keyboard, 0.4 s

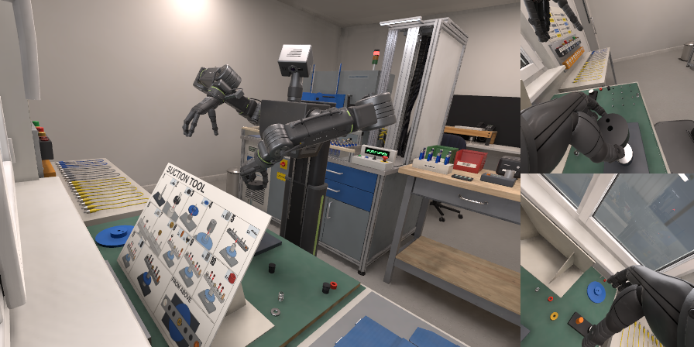R -175 123 874, 0 100 0, -74 0 -67, 81, tips 13 -10 103, 18 89 104, 3 89 105, -11 90 102, -24 88 86. L 6 261 816, 20 90 38, 91 -3 -41, 33, tips 12 -9 104, 12 -71 105, 5 -38 53, -9 -36 47, -18 -35 43. Base. Camera 1273, 2 27 96, 100 -8 0

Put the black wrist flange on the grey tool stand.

L> a8 f12 w6 e8 x15
